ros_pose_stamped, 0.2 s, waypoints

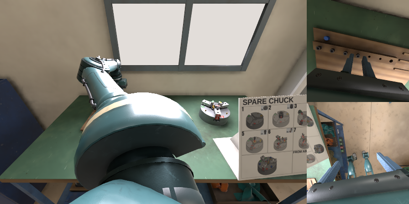R 475 -74 333, 0 0 -100, 0 -100 0, 110. L -48 803 71, 0 0 -100, 98 -21 0, 26. Base. Head 80 34. Camera 45 87 489, 15 82 -56, 98 -18 0
right_pose: {position: {x: 0.4748, y: -0.0737, z: 0.3325}, orientation: {x: -1.000, y: 0.000, z: 0.000, w: 0.000}}
right_gripper: {position: 0.1100}
left_pose: {position: {x: -0.0483, y: 0.8028, z: 0.0715}, orientation: {x: 0.778, y: 0.628, z: 0.002, w: 0.000}}
left_gripper: {position: 0.0258}
base: {forward: 0.0000, left: 0.0000, turn_left: 0.000}
head: {pan: 1.391, tilt: 0.590}

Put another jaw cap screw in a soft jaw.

left_pose: {position: {x: -0.0473, y: 0.8026, z: 0.0625}, orientation: {x: 0.778, y: 0.628, z: 0.002, w: 0.000}}
base: {forward: 0.0001, left: 0.0000, turn_left: 0.000}
head: {pan: 1.389, tilt: 0.590}
